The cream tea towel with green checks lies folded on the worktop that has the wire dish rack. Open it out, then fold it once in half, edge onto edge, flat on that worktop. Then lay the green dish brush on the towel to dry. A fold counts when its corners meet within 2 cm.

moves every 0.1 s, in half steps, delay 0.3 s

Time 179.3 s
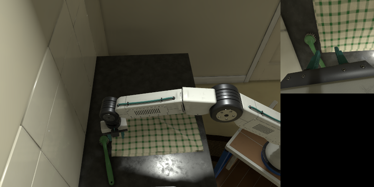C551 R461755388500600500598500520048

R478520454
R483516466
R487512478499498502500
R493506489
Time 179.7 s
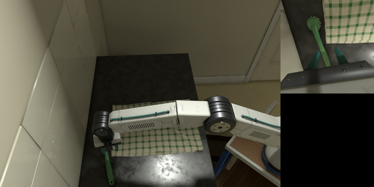C551 R455759375500600501597499524048

hold
hold
hold
R500504500
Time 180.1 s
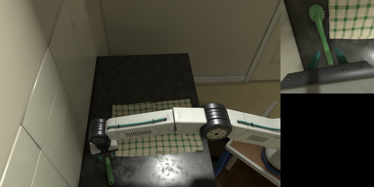C551 R452762370500600500597500525048

R500508500
R497514501
R497518501500498500500
R496524502
R496524502
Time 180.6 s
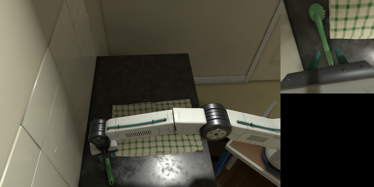C551 R452763370500600500597500525048

R496528502498498499500
R497526501
R497522501
R498518499
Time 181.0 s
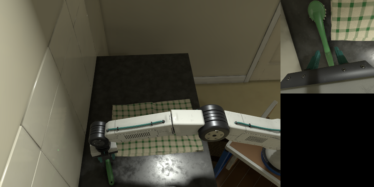C551 R451769371500600500597500526048

R498514499
R500508500
R500504500
hold
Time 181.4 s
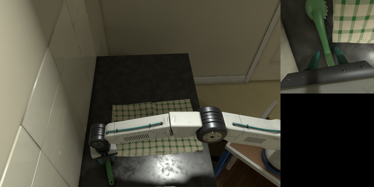C551 R451773371500600500596500526048

hold
hold
R500500500500498500492
hold
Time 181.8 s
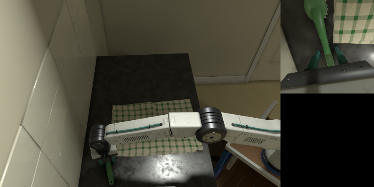C551 R451774371500600500596500526048

hold
hold
hold
R500498500500500500492
hold
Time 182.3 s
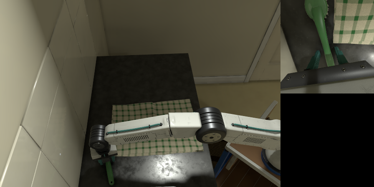C551 R451774371500600500596500527042

R500500500500500500492
hold
R500500500500500500492
hold
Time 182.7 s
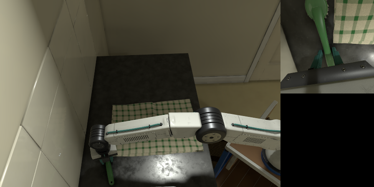C551 R451774371500600500596500527024

hold
hold
R502500501500500500492
hold
hold
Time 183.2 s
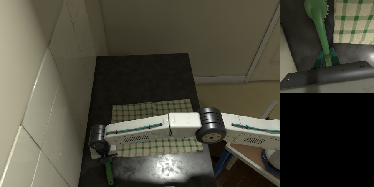C551 R451774371500600500596500527020

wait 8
R501490498
R503480499
R502468501502500501500
R502464501
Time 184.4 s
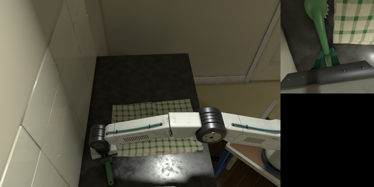C551 R451773371500600500596500527020

R509460505
R516458512501498498500
R527460525500494500500
R536468533500494500500
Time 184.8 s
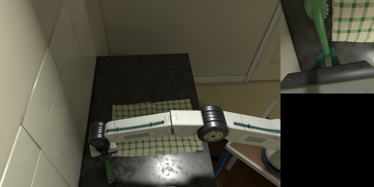C551 R452765372500600500596500527020

R539480540500492500500
R538496539501490498500
R536498538500492500500
R536496538500492500500
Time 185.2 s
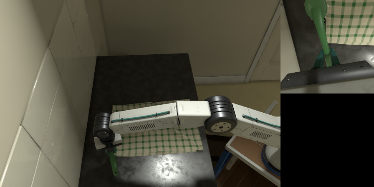C551 R459759378500600500595500532020

R539496540500490500500
R541500541500490500500
R542500543500490500500
R541500545501490498500
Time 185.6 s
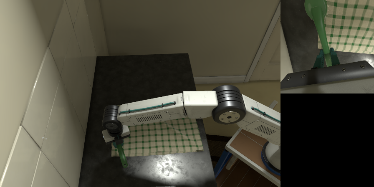C551 R467759386500600500592500539020

R542498543503490499500
R542498543502490501500
R540496542500490500500
R539498544500490500500
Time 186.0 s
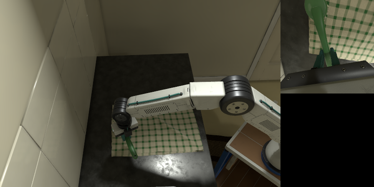C551 R476759396500600501589500546020

R540504542500490500500
R542510543501492498500
R536518545501492498500
R531524542500492500500
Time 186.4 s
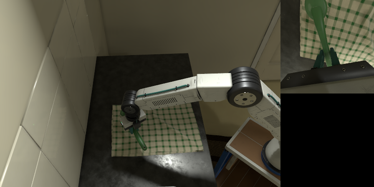C551 R485760406500600500585500553020

R520530528500494500500
R511530513
R503528502
R501520498
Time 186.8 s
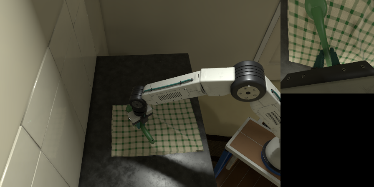C551 R492765414500600500582500557020

R499510497
hold
hold
hold
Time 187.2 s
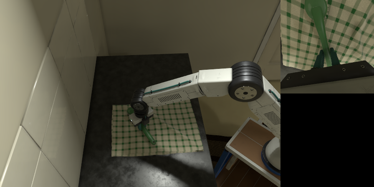C551 R492769414500600501582499557020

R500500500
R500504500
R498506499
R498508499
R500508500
R500506500
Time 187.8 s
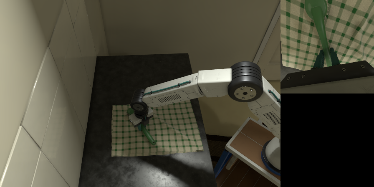C551 R492770414500600501582499557020

R500506500
R499508502
R502508501
R502506501
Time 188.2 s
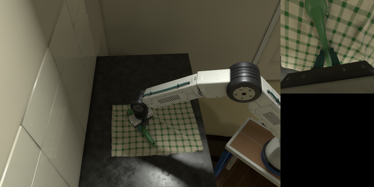C551 R492772414500600501582499557020

R501504498
hold
hold
hold
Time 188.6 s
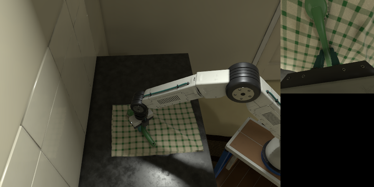C551 R492774414500600500582499557020

R500500500500500500540
hold
hold
hold
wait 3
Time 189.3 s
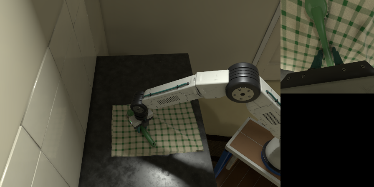C551 R492774414500600500582499557060

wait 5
R500494500
R499484502
R500472500
R501460498
R502448497499500502500
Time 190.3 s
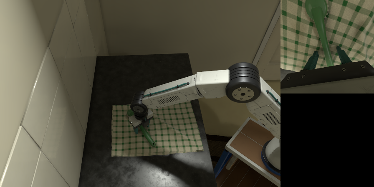C551 R492772414500600501582499557060

R502440497499504502500
R511438490500508500500
R526436480500510500500
R539438474500512500500
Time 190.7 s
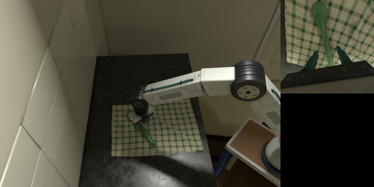C551 R492760414499600500583500556060

R543444470500514500500
R546454467498514499500
R546466467498516499500
R546474467500516500500
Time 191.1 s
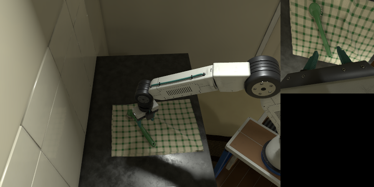C551 R499748408499600500587501548060

R547476465501516498500
R548478466501518498500
R548482463498518499500
R550484462498518499500
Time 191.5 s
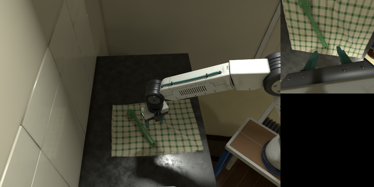C551 R510741401499600500593500537060

R550486462500518500500
R553486462500518500500
R556486461498518499500
R554486460498518499500
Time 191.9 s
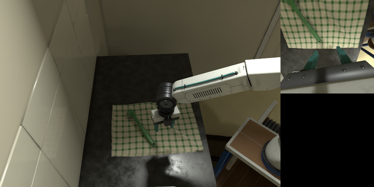C551 R521738393499600500597501524060

R555486458500518500500
R558488458501520498500
R561494457499518497500
R563498456498518499500
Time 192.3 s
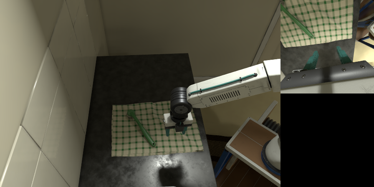C551 R533735384499600500600501510060

R566496456500518500500
R562496458500516500500
R552500463498514499500
R542500469498512499500
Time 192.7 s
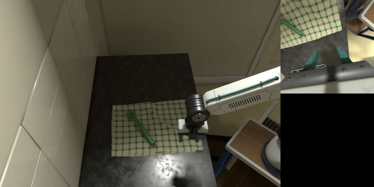C551 R547734374499600500600501495060

R529496478500508500500
R517496487500504500500
hold
hold
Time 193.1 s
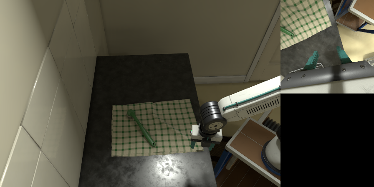C551 R556733367499600500599501486060

hold
hold
hold
hold
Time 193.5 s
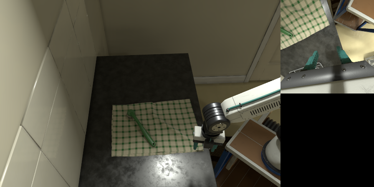C551 R557733366499600500599501486060

hold
hold
hold
hold
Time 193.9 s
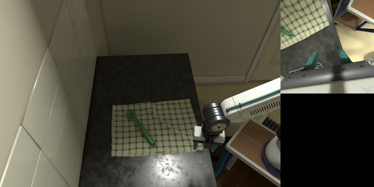C551 R557733366500600500599500486060

hold
hold
hold
hold
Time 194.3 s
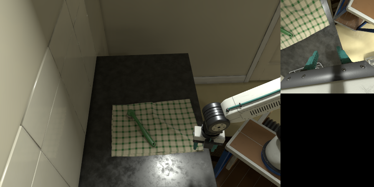C551 R557733366500600500599500486060

done
